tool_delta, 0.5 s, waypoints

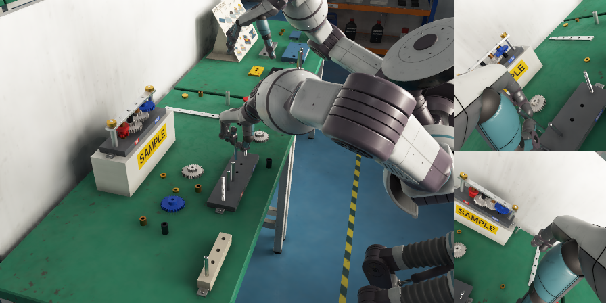R 78 506 1376, 0 100 0, -93 0 36, 119, tips 21 -13 152, 30 130 154, 6 130 155. L 20 710 1118, -7 100 6, 73 9 -68, 0, tips 24 -41 133, 28 -66 136, 9 -56 78. Base. Camera 877, 0 55 84, 100 0 0

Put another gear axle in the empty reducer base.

R501500500500500500500 L560464559501502510500t501494498i501505497m500500500 B500500500
